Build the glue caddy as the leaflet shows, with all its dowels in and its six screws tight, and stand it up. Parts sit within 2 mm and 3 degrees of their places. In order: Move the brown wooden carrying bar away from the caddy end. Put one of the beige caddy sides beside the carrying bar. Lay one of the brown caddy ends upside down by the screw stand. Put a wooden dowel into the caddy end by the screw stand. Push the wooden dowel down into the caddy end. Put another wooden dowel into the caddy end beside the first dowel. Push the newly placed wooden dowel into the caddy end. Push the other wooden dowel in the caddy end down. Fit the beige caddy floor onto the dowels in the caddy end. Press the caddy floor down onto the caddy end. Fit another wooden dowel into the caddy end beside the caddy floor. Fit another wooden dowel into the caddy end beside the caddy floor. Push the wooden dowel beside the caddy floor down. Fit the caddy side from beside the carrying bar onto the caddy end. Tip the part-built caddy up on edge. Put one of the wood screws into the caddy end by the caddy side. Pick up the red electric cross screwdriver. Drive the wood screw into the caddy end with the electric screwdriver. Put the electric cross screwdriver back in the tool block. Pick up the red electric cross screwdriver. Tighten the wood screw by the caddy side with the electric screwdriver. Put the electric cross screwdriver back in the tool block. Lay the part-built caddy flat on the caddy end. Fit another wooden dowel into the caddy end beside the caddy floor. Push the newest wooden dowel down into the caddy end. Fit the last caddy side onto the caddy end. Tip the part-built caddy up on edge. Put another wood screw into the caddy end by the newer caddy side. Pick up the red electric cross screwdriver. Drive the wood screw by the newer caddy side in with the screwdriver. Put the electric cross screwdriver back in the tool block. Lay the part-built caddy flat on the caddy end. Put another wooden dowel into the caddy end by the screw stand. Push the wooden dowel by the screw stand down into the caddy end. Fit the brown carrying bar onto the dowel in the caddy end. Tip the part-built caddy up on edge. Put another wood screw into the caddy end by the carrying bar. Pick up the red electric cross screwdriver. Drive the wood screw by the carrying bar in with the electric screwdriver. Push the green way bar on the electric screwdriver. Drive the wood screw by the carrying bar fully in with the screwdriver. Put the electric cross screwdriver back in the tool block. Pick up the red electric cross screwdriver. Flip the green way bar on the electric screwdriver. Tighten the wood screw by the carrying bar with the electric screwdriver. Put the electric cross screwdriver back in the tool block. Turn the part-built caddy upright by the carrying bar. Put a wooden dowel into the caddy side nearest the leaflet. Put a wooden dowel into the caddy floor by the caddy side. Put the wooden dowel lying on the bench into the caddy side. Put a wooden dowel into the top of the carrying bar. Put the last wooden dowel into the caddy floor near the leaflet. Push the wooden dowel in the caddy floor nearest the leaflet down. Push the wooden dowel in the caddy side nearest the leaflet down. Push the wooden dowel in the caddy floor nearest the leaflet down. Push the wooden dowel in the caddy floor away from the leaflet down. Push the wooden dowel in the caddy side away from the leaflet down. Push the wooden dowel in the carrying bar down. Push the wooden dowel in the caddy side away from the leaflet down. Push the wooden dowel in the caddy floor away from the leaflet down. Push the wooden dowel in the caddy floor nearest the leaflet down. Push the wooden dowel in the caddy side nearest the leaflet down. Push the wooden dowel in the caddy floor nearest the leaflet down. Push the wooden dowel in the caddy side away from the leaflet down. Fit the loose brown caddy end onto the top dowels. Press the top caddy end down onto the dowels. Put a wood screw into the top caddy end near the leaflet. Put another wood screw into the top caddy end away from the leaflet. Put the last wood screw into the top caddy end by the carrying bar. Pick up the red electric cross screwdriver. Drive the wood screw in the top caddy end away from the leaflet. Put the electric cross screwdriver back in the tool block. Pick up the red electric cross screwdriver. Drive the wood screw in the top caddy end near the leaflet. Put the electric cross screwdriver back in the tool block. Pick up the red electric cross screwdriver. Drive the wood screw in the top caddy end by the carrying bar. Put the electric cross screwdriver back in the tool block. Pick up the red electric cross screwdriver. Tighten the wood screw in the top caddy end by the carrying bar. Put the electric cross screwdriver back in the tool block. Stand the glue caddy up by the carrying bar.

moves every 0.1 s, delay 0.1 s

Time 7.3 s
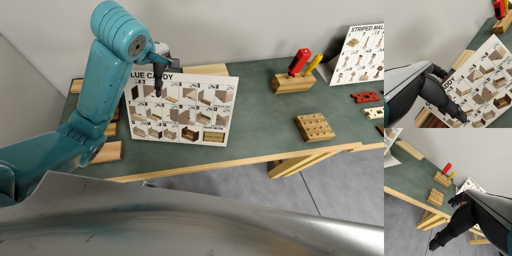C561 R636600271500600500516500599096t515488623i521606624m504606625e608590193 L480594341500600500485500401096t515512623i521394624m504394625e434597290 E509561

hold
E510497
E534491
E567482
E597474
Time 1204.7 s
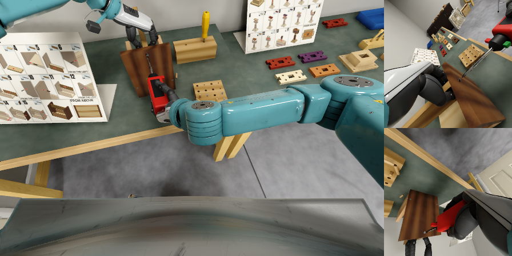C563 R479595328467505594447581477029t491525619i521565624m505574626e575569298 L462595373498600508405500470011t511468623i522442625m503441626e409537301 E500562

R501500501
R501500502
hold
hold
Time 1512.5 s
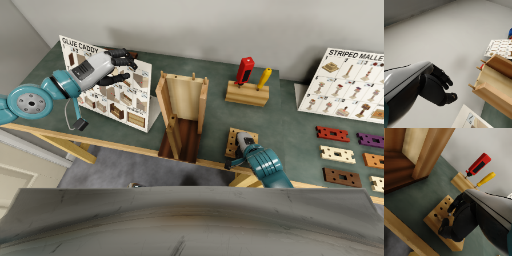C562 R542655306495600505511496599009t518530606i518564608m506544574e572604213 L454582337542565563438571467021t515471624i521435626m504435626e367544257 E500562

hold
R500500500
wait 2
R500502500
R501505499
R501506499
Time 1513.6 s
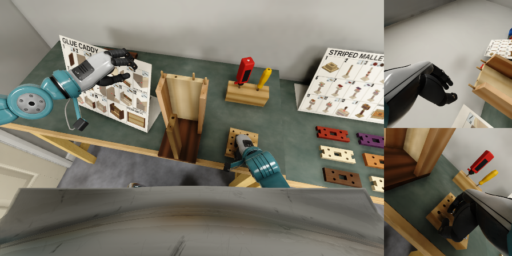C562 R542659305495600505511496599009t518530606i518564608m506544574e571604212 L454582337542565563438571467021t515471624i521435626m504435626e367544257 E500562

R500503500
R500502499
hold
hold
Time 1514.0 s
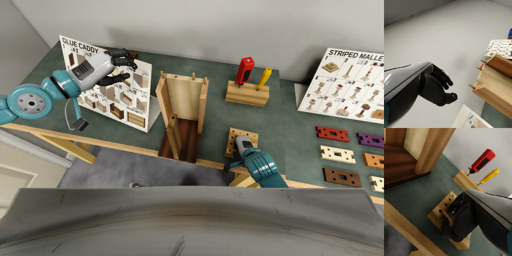C562 R542660305495600505511496599009t518530606i518564608m506544574e571604212 L454582337542565563438571467021t515471624i521435626m504435626e367544257 E500562

hold
R501501500499500500500
R501502501498500500500
R501502501
R502502500t500500501i500501500
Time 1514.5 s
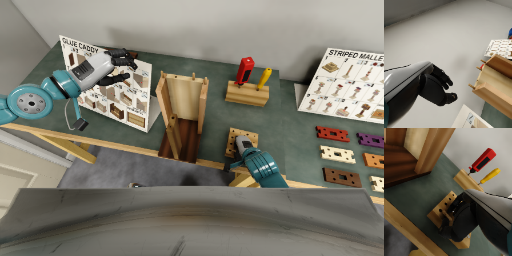C562 R542660305495600503511497599009t518530606i518563608m506544574e571605213 L454582337542565563438571467021t515471624i521435626m504435626e367544257 E500562

hold
hold
hold
Rt499505500i500495500
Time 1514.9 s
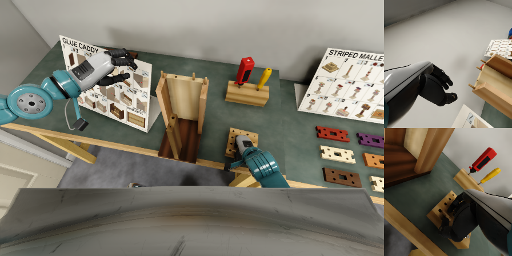C562 R543660305495600503511497599009t518530606i518564608m506544574e572605213 L454582337542565563438572467021t515471624i521435626m504435626e367544257 E500562

R500501500
hold
R500501500i500495500
hold
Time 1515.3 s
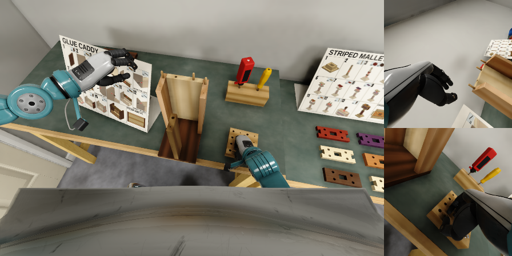C562 R543660305495600503511497599002t517535606i518560608m506544574e572605213 L454582337542565563438571467021t515471624i521435626m504435626e367544257 E500562

Rt501501500i501495500
Rt501502500i501495500
Rt500503500
Rt500499500i500500499
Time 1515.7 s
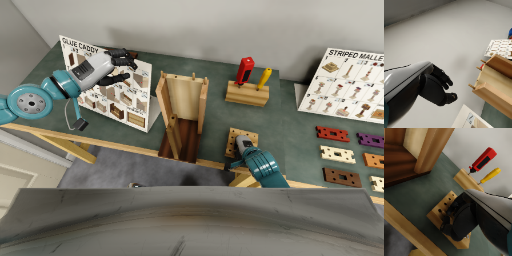C562 R543660305495600503511497599000t518536606i519555608m506544574e572605213 L454582337542565563438571467021t515471624i521435626m504435626e367544257 E500562

Rt500501498i500499498m500500498
Ri500498498m500500497
Rt500503499i500497499m500500497
Rm500500497
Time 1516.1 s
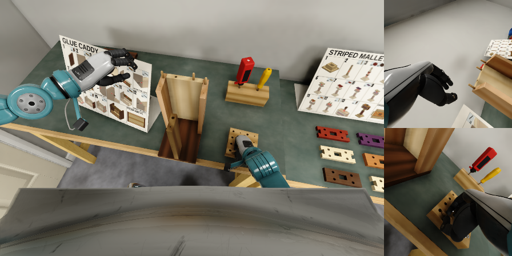C562 R543660305495600503511497599000t517536605i519554607m506544572e572605213 L454582337542565563438571467021t515471624i521435626m504435626e367544257 E500562

Rm500500497
Rm500500497
Rm500500497
Rm500500497
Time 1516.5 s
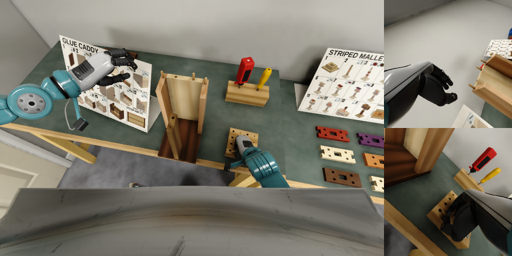C562 R543660305495600503511497599000t517536605i519554607m507544568e572605213 L454582337542565563438571467021t515471624i521435626m504435626e367544257 E500562

hold
hold
R500500500
R500498499
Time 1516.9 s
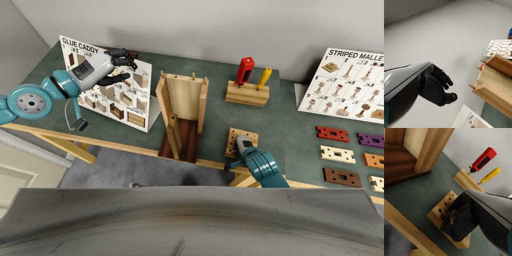C562 R543660305495600503511497599000t517536605i519554607m507544565e572605213 L454582337542565563438571467021t515471624i521435626m504435626e367544257 E500562

R500497499
R501495500
R501493500
R501492500
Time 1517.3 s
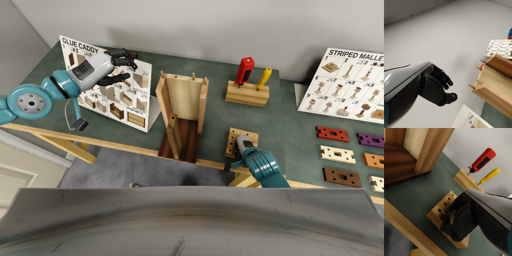C562 R543658305495600503511497599000t517536606i519554607m507544565e572604213 L454582337542565563438571467021t515471624i521435626m504435626e367544257 E500562

R500493501
R500494501
R500496501
hold
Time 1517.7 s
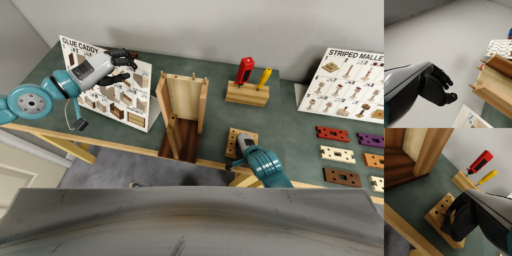C562 R543656305495600503511497599000t517536606i519554607m507544565e572604213 L454582337542565563438571467021t515471624i521435626m504435626e367544257 E500562

hold
R501494502
R501488504
R500484507500497499500
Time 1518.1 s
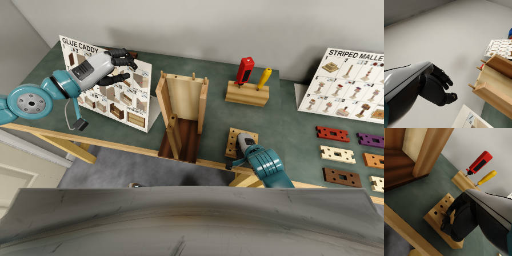C562 R543654306495600503511497599000t517536606i519554607m507544565e573604214 L454582337542565563438571467021t515471624i521435626m504435626e367544257 E500562

R499484509501493498500
R497485511501489496500
R496487510501486495500
R496488510502484495500
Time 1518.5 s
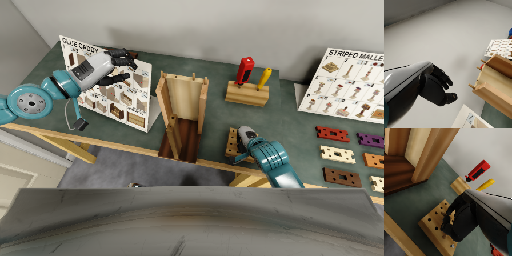C562 R543647310499600504499496600000t517536606i519554607m507544565e578605220 L454582337542565563438571467021t515471624i521435626m504435626e367544257 E500562

R496489511502484495500
R496490511501484495500
R496490510501484495500
R496490510502484495500
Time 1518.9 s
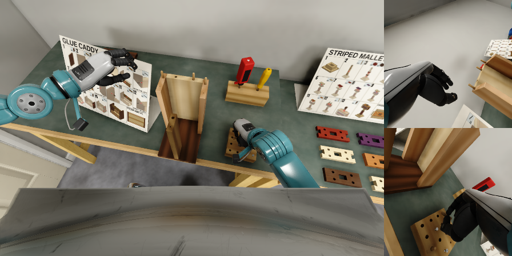C562 R541643314506600507475495597000t517536606i519554607m507544565e585603228 L454582337542565563438571467021t515471624i521435626m504435626e367544257 E500562

R496490510502484495500
R497491510501484495500
R497491511501484495500
R496490511501484495500
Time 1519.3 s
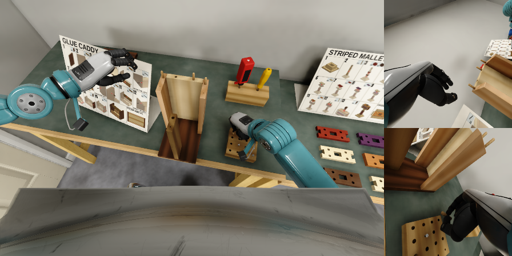C562 R540638319512599511452496588000t517536606i519554607m507544565e591601237 L454582337542565563438571467021t515471624i521435626m504435626e367544257 E500562

R496490510502484496500
R496490510502484496500
R497490510502484495500
R496488508504485495500
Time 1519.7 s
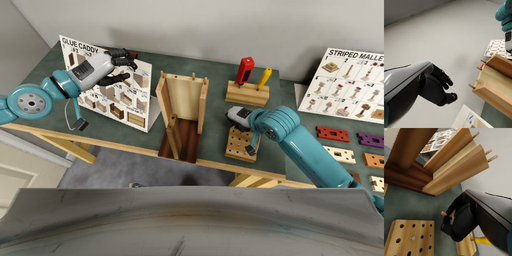C562 R538634324515597517432498574000t517536605i519554607m507544565e595597246 L454582337542565563438571467021t515471624i521435626m504435626e367544257 E500562

R494486504506486496500
R493485500509488496500
R492484498511489497500
R493484497512489497500
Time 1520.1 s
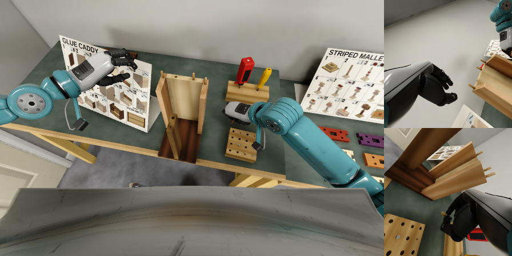C562 R536628325517594531419496558000t517536605i519554607m507544565e599594248 L454582337542565563438571467021t515471624i521435626m504435626e367544257 E500562

R493484498512488497500
R493484498512488497500
R492484498513489497500
R492485498512489496500
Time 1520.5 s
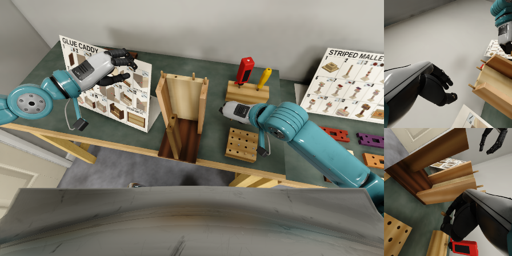C562 R533621325515587548411491544000t517536605i519554607m507544565e602592248 L454582337542565563438571467021t515471624i521435626m504435626e367544257 E500562

R492486498512489496500
R493485499512489497500
R494485498512488497500
R494484499512488497500
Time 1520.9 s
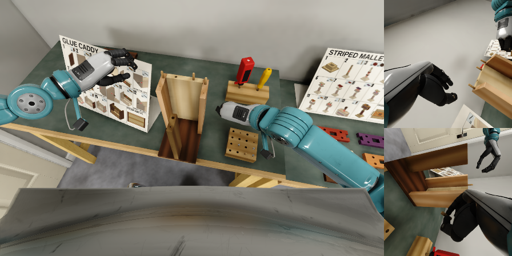C562 R529614325509574567404490525000t517536605i519554607m507544565e606589247 L454582337542565563438571467021t515471624i521435626m504435626e367544257 E500562

R493484499512489497500
R493485499512489496500
R493485499512489496500
R494484499512488497500
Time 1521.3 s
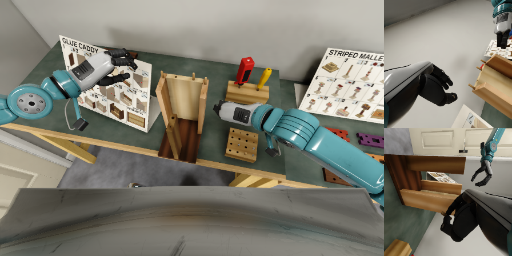C562 R526607325502562578401492508000t517536605i519554607m507544565e609586248 L454582337542565563438572467021t515471624i521435626m504435626e367544257 E500562

R494484499512488497500
R493485498512489497500
R491487496512490498500
R486489493511491500500
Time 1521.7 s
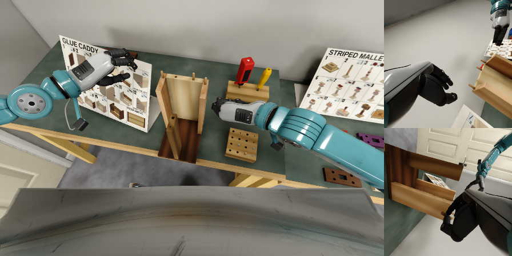C562 R522599325489545588401498489000t517536605i519554607m507544565e613581251 L454582337542565563438571467021t515471624i521435626m504435626e366544257 E500562

R482491492510493502500
R477493491510495503500
R475493490510495504500
R474493489510495504500
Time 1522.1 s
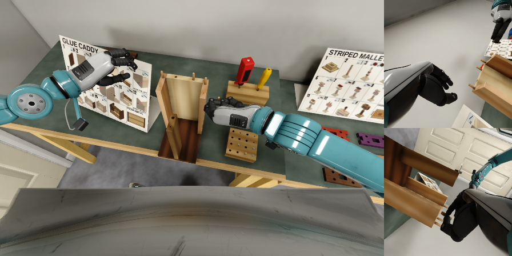C562 R513594322479531593402498478000t517536605i519554607m507544565e609586249 L454582337542565563438571467021t515471624i521435626m504435626e366544257 E500562

R475495489510495504500
R475496489510495504500
R475496489510494504500
R475496490510494504500
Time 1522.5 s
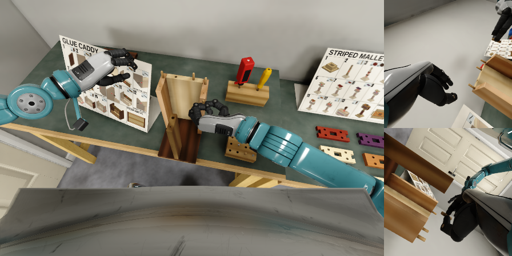C562 R504592318471517594404496472000t517536605i519554607m507544565e604591247 L454582337542565563438571467021t515471624i521435626m504435626e367544257 E500562

R476496491509495503500
R474498491508496503500
R474501493506497502500
R477504495t502502500i501497499m500501499
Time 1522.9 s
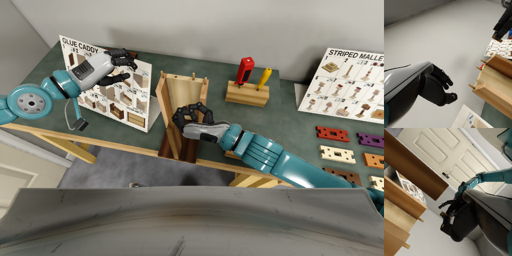C562 R491590313463501593407495463000t517536605i519554607m507544565e594598246 L454582337542565563438571467021t515471624i521435626m504435626e367544257 E500562

R482505497
R487505498
R492503499t500503498i500496498
R496502500
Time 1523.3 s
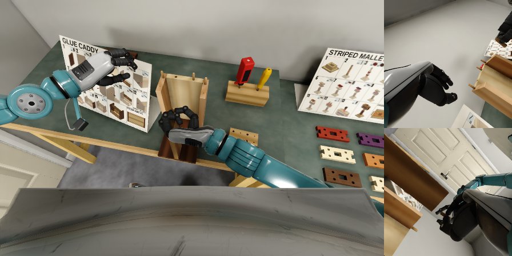C562 R484592312463500593407496463000t519536606i519554608m507545565e588601246 L454582337542565563438571467021t515471624i521435626m504435626e367544257 E500562

hold
R500500500
hold
hold
R500501500496500497500
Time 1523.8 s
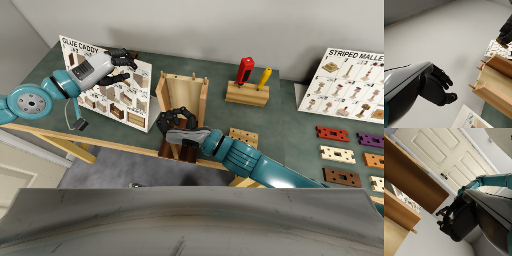C562 R483592312463500593407496463000t518536606i519554608m507545565e587601246 L454582337542565563438571467021t515471624i521435626m504435626e367544257 E500562

R500503499493500493500
R500503499492500491500
R500502500492500491500
R499502501492500493500
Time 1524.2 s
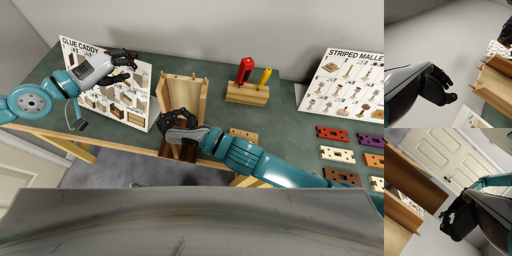C562 R483593312463510592407501463000t518536606i519554608m507545564e588599251 L454582337542565563438571467021t515471624i521435626m504435626e367544257 E500562

R499502501493500494500
hold
R501501500
R501501500
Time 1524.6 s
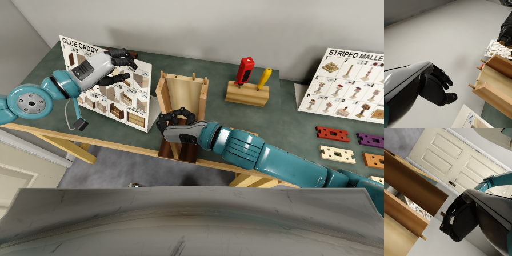C562 R483595312465522591407505463000t518536606i519554608m507545564e588597257 L454582337542565563438571467021t515471624i521435626m504435626e367544257 E500562

R501501500
hold
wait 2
R500501500
R500502500
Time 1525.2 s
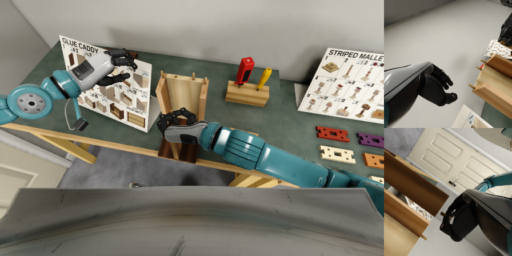C562 R483595312465522591407505463000t518536606i519554608m507545564e588597257 L454582337542565563438571467021t515471624i521435626m504435626e367544257 E500562

R500503500
hold
R501501500
R501501500
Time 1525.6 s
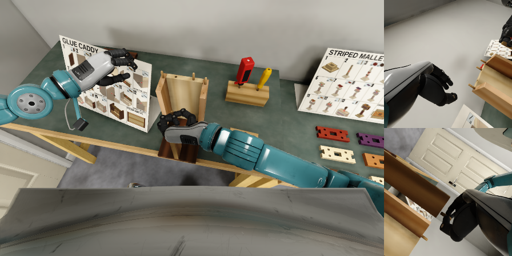C562 R483596312465522591407505463000t518536606i519554608m507545564e589597257 L454582337542565563438571467021t515471624i521435626m504435626e367544257 E500562

hold
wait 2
R499500500
R498501499
hold
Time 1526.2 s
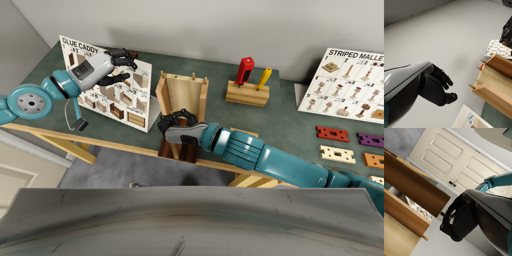C562 R483596312465522591407505463000t518536606i519554608m507545564e588598256 L454582337542565563438571467021t515471624i521435626m504435626e367544257 E500562

R499501499
R500501500
hold
hold
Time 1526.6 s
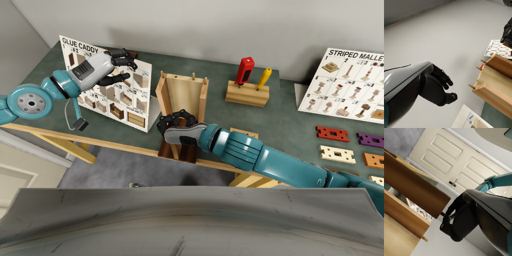C562 R483597312465522591407505463000t518536606i519554608m507545564e588598256 L454582337542565563438571467021t515471624i521435626m504435626e367544257 E500562

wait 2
R500501501
hold
R501501500
R501501500
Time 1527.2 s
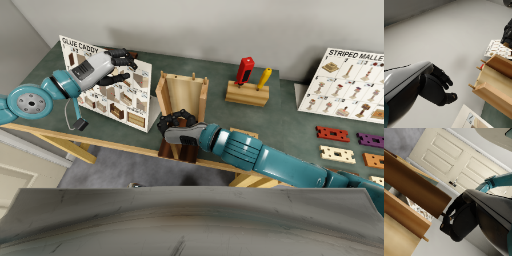C562 R483597312465522591407505463000t518536606i519554608m507545564e588598256 L454582337542565563438571467021t515471624i521435626m504435626e367544257 E500562

R500502500
hold
R500501500
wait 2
R500502500
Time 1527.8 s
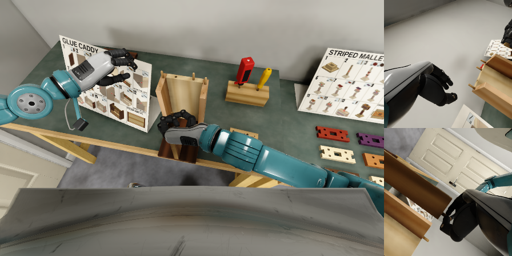C562 R483597312465522591407505463000t518536606i519554608m507545564e588598256 L454582337542565563438571467021t515471624i521435626m504435626e367544257 E500562

Rt499504499
R500503501
hold
L500500500
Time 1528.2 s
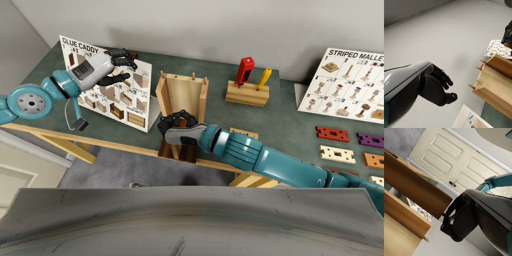C562 R483598312465522591407505463000t517536606i519554608m507545564e588598256 L454582337542565563438571467021t515471624i521435626m504435626e367544257 E500562

hold
hold
R501502501
hold
R501503501
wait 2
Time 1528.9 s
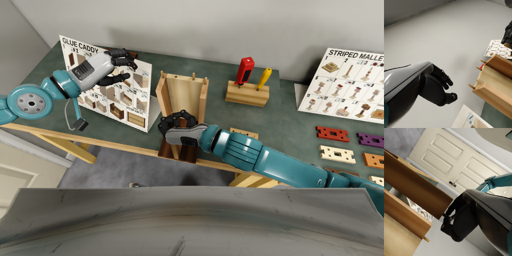C562 R483598312464522591407505463000t516536606i519554608m507545564e589598256 L454582337542565563438572467021t515471624i521435626m504435626e367544257 E500562

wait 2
R501501501
R501500501t502502499i501497498
Rt500501500i500499500
Rt500499500i500501500
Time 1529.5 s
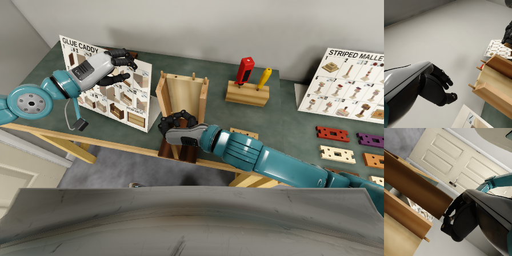C562 R484598312465522591407505463000t516536606i519555608m507545564e589598256 L454582337542565563438572467021t515471624i521435626m504435626e367544257 E500562

Rt500498500
R500500501t500497500i500502500
Rt500497500i500503500
Rt500499500
hold
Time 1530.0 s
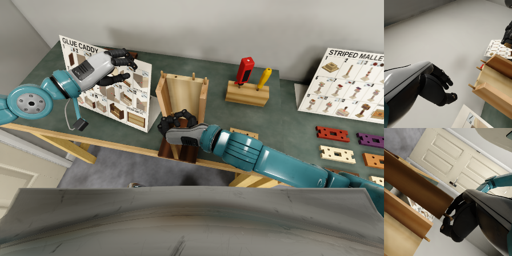C562 R484598312465522591407505463003t516534606i519558608m507545564e589598256 L454582337542565563438571467021t515471624i521435626m504435626e367544257 E500562

Rt500499500i499504499m500499504
Rt501497500i499505499m500499507
Rm500499507
Ri500502500m500500505
Rt500497501i499502501
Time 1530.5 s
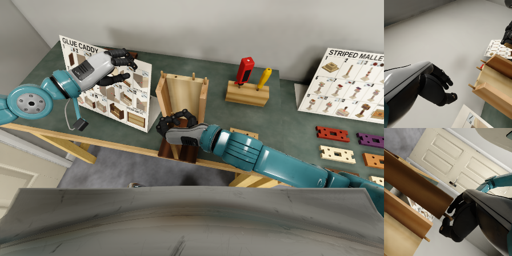C562 R484598312465522591407505463006t517532606i518563607m507544571e589598256 L454582337542565563438571467021t515471624i521435626m504435626e367544257 E500562

Ri500502500m500500502
hold
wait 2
R500499498
R501497496
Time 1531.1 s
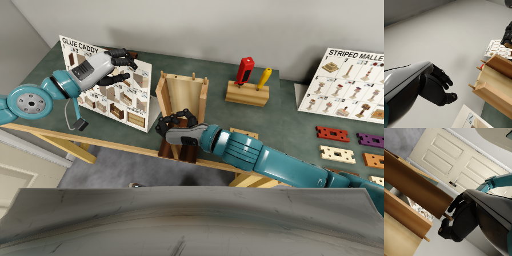C562 R484598312465522591407505463010t517529607i518565607m507544574e589598256 L454582337542565563438571467021t515471624i521435626m504435626e367544257 E500562

R503496492
R507495490
R514493488
R520491488
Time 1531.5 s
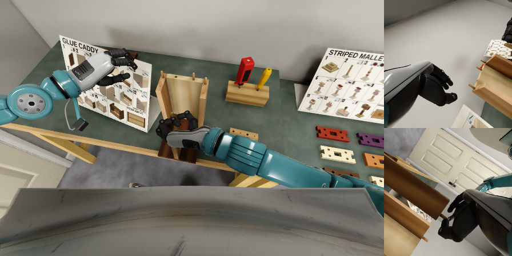C562 R485596309465522591407505463010t517529607i518565607m507544574e590598254 L454582337542565563438572467021t515471624i521435626m504435626e367544257 E500562

R525492490 L501500502
R527494494499500500500 L501500504
R528499498497503500500 L502499506
R527504502495506500500 L503500508
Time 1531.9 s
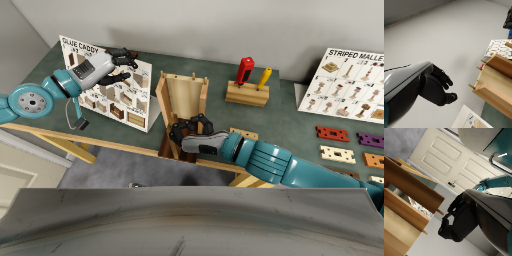C562 R497593305465523591407505463010t517529607i518565607m507544574e603591248 L454582338542565563438571467021t515471624i521435626m504435626e367544258 E500562

R526507505493508501500 L503500509
R525509506492509501500 L502500510
R526510506492509500500 L502500510
R528511506493509500500 L502500510
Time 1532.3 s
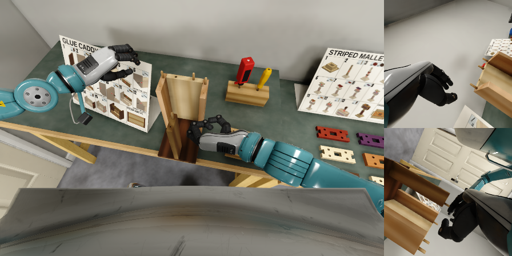C562 R508597306475533591403500474010t517529607i518565607m507544574e609587242 L456582342542565563438571467021t515471624i521435626m504435626e368545261 E500562

R529510506493509501500 L503499510
R528510506492509501500 L503499510
R526510505492509500500 L503499509
R524512504493509500500 L502499509
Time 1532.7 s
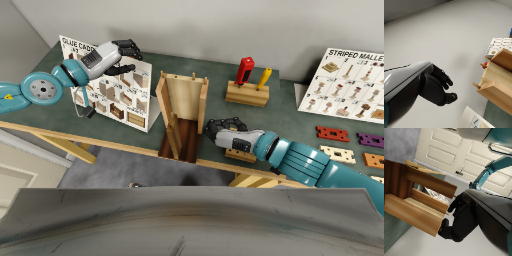C562 R519601308485541590401497485010t517529607i518565607m507544574e614583238 L457582346542565563438571468021t515471624i521435626m504435626e370546264 E500562

R521515502493509500500 L503498510
R518520500492509500500 L503498511
R517522499492509501500 L503499511e504499509
R517523499492509501500 L503499510e505499509
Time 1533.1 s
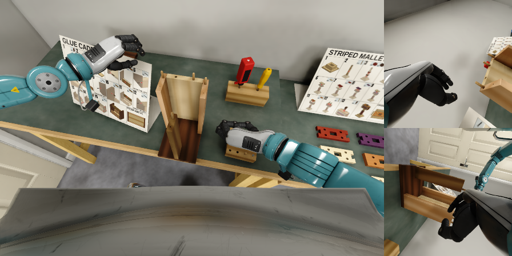C562 R530609309498553585400496500010t517529607i518565607m507544574e616581231 L458581351542565563438571467021t515471624i521435626m504435626e372547268 E500562

R518523498492509500500 L503499510e505500508
R518522498492509500500 L503500510
R517522497492510500500 L503501510
R517522497492510500500e496504487 L503500510
